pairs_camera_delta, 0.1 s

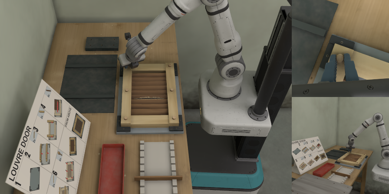R -83 -150 1624, -20 25 95, 90 -32 28, 13. Base. Camera 1175, 0 -66 -75

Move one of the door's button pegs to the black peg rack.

position x=-1 y=-1 z=+2 rotation rx=+0.5 ry=-0.1 rz=+0.1 grip=+15 | base forward=+0 left=+0 turn_left=+0.0
